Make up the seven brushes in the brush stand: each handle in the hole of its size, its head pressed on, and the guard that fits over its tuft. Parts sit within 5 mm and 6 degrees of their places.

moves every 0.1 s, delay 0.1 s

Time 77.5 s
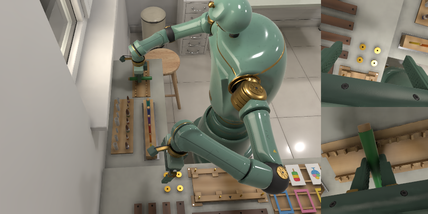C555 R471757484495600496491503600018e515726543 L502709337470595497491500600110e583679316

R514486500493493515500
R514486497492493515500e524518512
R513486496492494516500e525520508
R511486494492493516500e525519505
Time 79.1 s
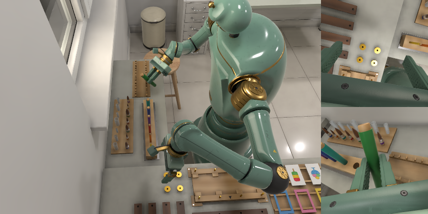C555 R482738462433548443441514580018e550749548 L502709337470595497491500600110e583680316

R500492475492493516500
R500493475492493516500
R501493475492493515500
R501495476492493515500
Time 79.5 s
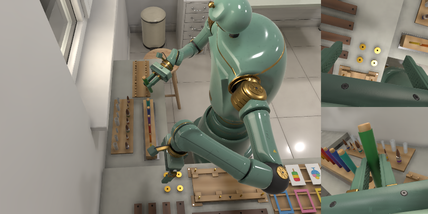C555 R481734450431520430430507571018e554751545 L502709338470595497491500600110e583680316

R501498477492493514500
R501505480494495510500
R502512484497497505500
R502510491
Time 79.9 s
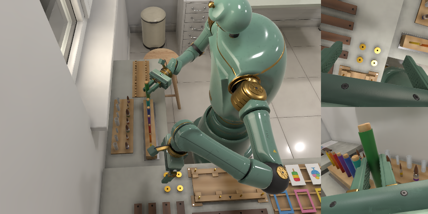C555 R482735441435501424424500565018e556754541 L502709338470595497491500600110e583680316

R501504497
R500500500500500500500
hold
R500500500
R500504500
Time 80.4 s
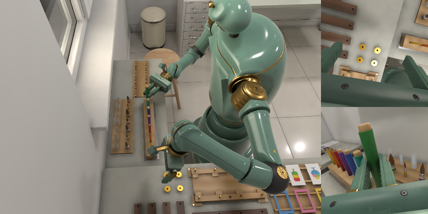C555 R482737440436500423423499564018e556754540 L502709338470595497491500600110e583680316

R500508500
R500509500
R500508500
hold
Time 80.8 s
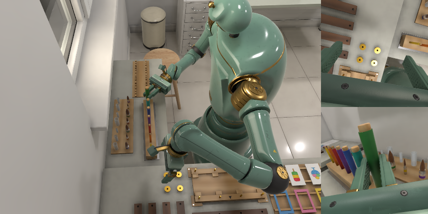C555 R482740440436500423423499564018e557754540 L502709338470595497491500600110e583680316

R500501500
hold
hold
R500506500
R500513500
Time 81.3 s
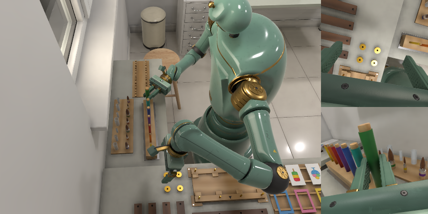C555 R482741440436500423423500564018e557754540 L502709338470595497491500600110e583680316

R500515500
R500513500500500500514
R500507500500500500512
hold
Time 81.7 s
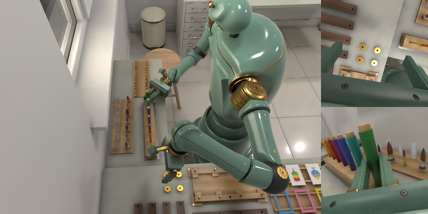C555 R482747440436500423423500564026e559755539 L502709338470595497491500600110e583680316

hold
hold
hold
hold
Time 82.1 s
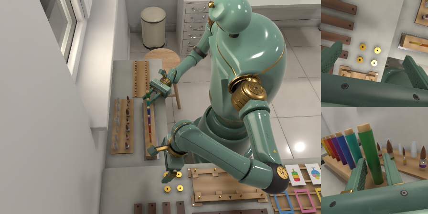C555 R481747439436500423423500564030e560755539 L502709338470595497491500600110e583680316

R510499511
R517498523501501499536
R514492529503503493500e509489528
R506485530506506487500
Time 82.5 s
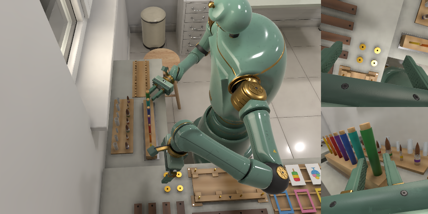C555 R486746448435505424424502566060e564752547 L502709338470595497491500600110e583680316

R499483530508507485500
R496485530508507484500 L500501502500500500460
R495488531508507484500 L495504512500500499460
R494492532509507484500 L490508524500500499460
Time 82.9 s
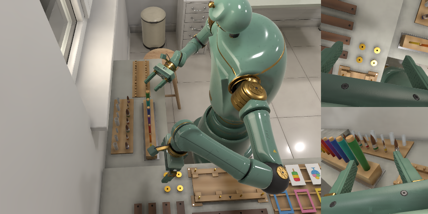C555 R486740459431526432432510573066e559747555 L502709338470595497491500600093e583680316

R493494534509507484500 L485513535500500498460
R494494535509507484500e478480517 L483516543500500497460
R494494535509507483500e478478516 L482516546500500498480
R494495534508507483500 L482516546501500498500
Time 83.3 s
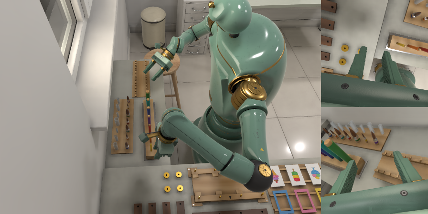C555 R483737475435553446444515582066e548737564 L494716357474596497491501600019e566677317

R494494534508507484500 L481517546501500498500
R495494534509507485500 L481518546501500498500
R496495528507505487500 L481517546500501498500
R498496521505504490500 L481517545500501498500
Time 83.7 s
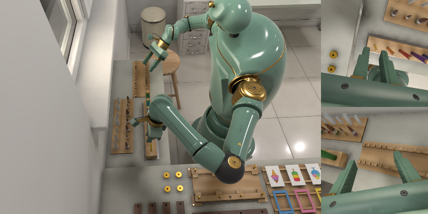C555 R481735488443570457455517588066e542727570 L486723375477597498491500600019e551677322

R499497511 L482518545501500498500e458502526
L482519546501500498500
R500499501 L483518546501500498500
L483519546501500498500
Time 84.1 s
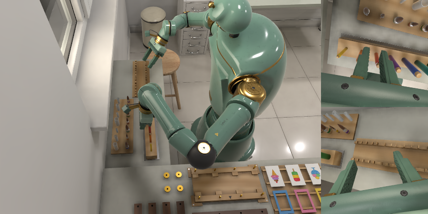C555 R480734492447575461458517589066e539722573 L478733397482598498491500600019e527679338

L484519546500500498500
L484520546500500498500
L483519546501500498500
L482518545501500498500
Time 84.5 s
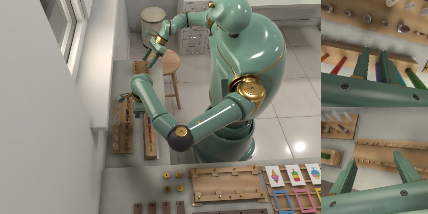C555 R480734492447575461458517589066e539722573 L470742418486599498491500600019e514684355

L479514545501500498500
L477509542500500498500
L480504533500500499500
L484501522
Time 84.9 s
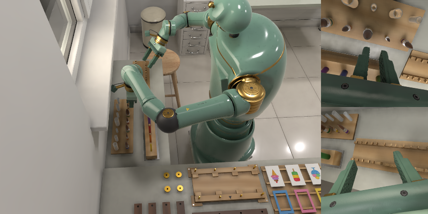C555 R480734492447575461458517589066e539722573 L462746434490599498491501600019e507686371

L491499510
L497499503
hold
L500499499500500500500
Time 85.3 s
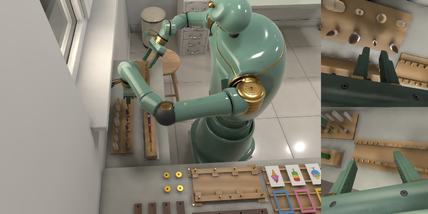C555 R480734492447575461458517589066e539722573 L459746438489599499491500600019e505687379

hold
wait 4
L500499499
hold
hold
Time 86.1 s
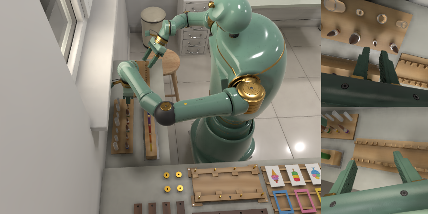C555 R480734492447575461458517589066e539722573 L459746438490599499491500600019e505687378

L500500500
hold
L500505500
L499515500
L498525500
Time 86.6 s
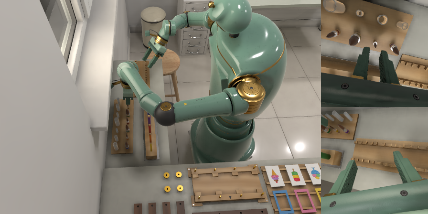C555 R480734492447575461458517589066e539722573 L459748438490599499491500600019e505687379

L497531501
L498530501
L499525501
L499516500
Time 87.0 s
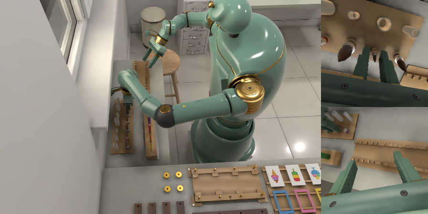C555 R480734492447575461458517589066e539722573 L457761438490599499491501600019e506694381

hold
hold
L501499500501500500481
hold
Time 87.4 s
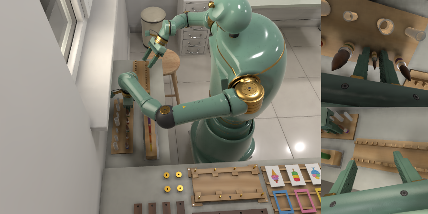C555 R480734492447575461458517589066e539722573 L457764438490599499491500600019e506697382

hold
hold
L500498500
L500490500
L502481499
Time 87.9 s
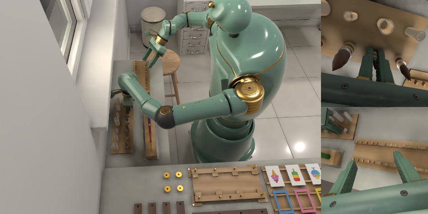C555 R480734492447575461458517589066e539722573 L457762438490599499491500600008e506696381

L512474495
L521471489
L521475474
L518480460
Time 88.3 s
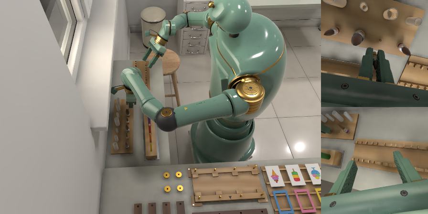C555 R480734492447575461458517589066e539722573 L464751432489599499491500600008e507690371

L517484453
L517485452
L516485452
L515485451
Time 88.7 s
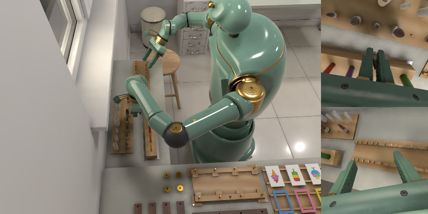C555 R480734492447575461458517589066e539722573 L471744412489599500491499600008e516685351

L515484451
L515484451
L515485451
L517486452
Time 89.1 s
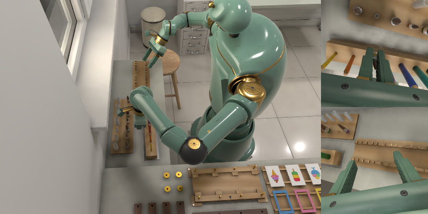C555 R480734492447575461458517589066e539722573 L476738393489599500491499600008e526682339

L519486455
L520488462
L522495477
L521501491
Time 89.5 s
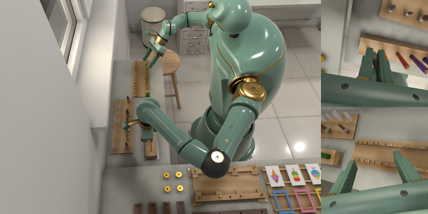C555 R480734492447575461458517589066e539722573 L484733376489599500491499600008e541679327

L513502498
hold
L501500500
hold
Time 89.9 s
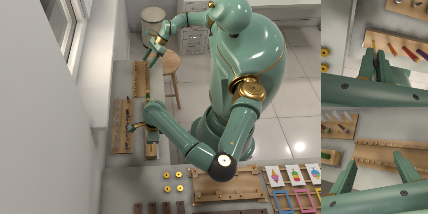C555 R480734492447575461458517589066e539722573 L489734375490599499491500600008e546679324

L501500500
L501505500
L502511501
L501512501
L500510500
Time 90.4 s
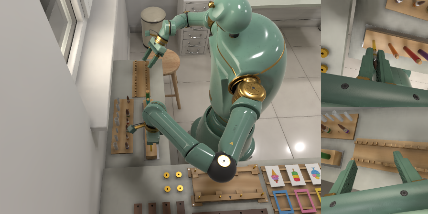C555 R480734492447575461458517589066e539722573 L489737375490600499491500600008e546681324

L501510500
L501511499
hold
L501507499
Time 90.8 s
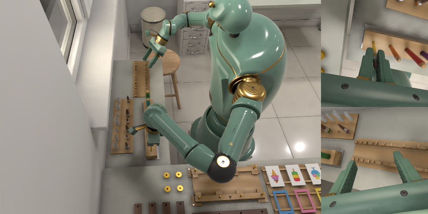C555 R480734492447575461458517589066e539722573 L489740375489599499491500600008e546682324

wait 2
L501503499
L501501499499500499515
L501500500499500500513
L500499501500500500500
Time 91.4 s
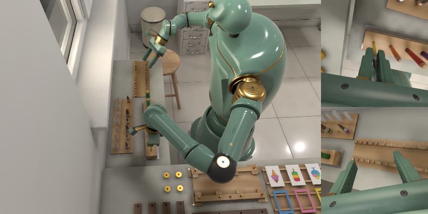C555 R480734492447575461458517589066e539722573 L489740375490599499491500600022e546682324

hold
L499499500
L492498499
L484497500
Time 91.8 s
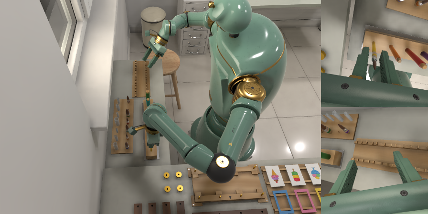C555 R480734492447575461458517589066e539722573 L489740375490599499491500600021e545682325

L476501506
L471507513
L469511521500500500500
L470513526
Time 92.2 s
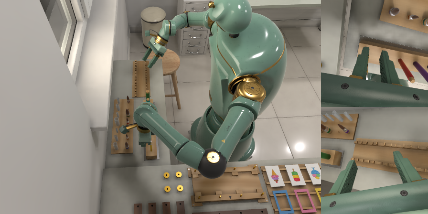C555 R480734492447575461458517589066e539722573 L477741379490600499491500600021e534683332

L471511528
L472509528
L478504523
L485501516
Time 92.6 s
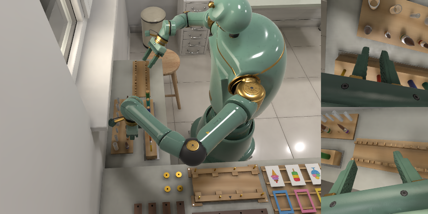C555 R480734492447575461458517589066e539722573 L466746389491600499491500600021e524685341

L492499508
hold
L500500500500500501500
hold
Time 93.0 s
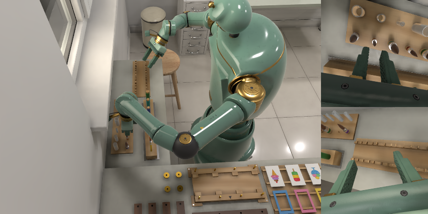C555 R480734492447575461458517589066e539722573 L462746393490600499491500600021e521685345

L501501499
L500510499
L499520500
L498529500
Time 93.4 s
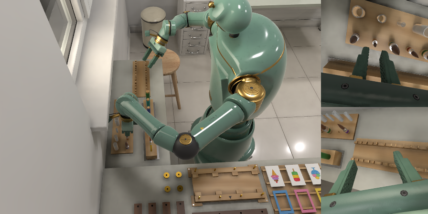C555 R480734492447575461458517589066e539722573 L462748393490599499491500600021e521686345

L497532499
L497528499
L498521500
L499511501
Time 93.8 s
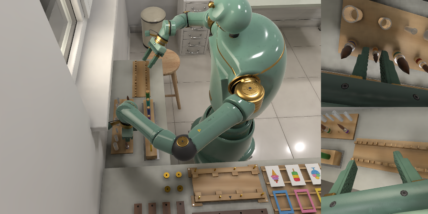C555 R480734492447575461458517589066e539722573 L460761393490600499491500600021e520693347

hold
hold
L500499499500500501479
hold
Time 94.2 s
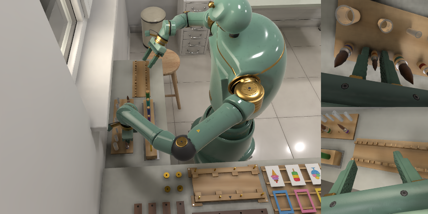C555 R480734492447575461458517589066e539722573 L460764393490599499491500600021e520695348

hold
hold
L501498500
L501490500
L502481501
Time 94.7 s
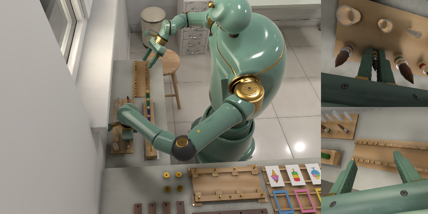C555 R480734492447575461458517589066e539722573 L460763393489599499491500600010e520695347

L510475501
L519471499
L525468494
L527466490
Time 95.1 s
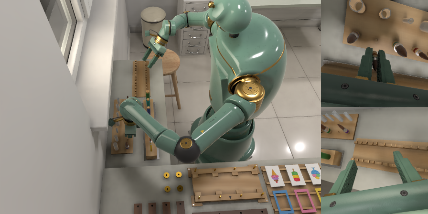C555 R480734492447575461458517589066e539722573 L465752393488599499491500600010e522690344

L528465487
L529466487
L530471489
L530477492
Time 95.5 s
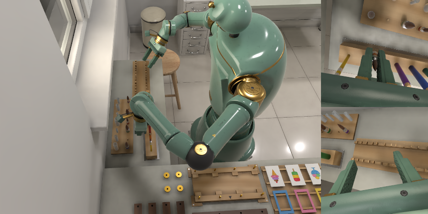C555 R480734492447575461458517589066e539722573 L477737387488599499491500600010e531682335

L527487496
L522497499
L512501500
L504501500500500499500
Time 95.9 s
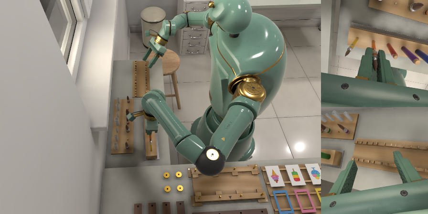C555 R480734492447575461458517589066e539722573 L488733386489599499491500600010e538679329

hold
hold
L501505500
L501510501
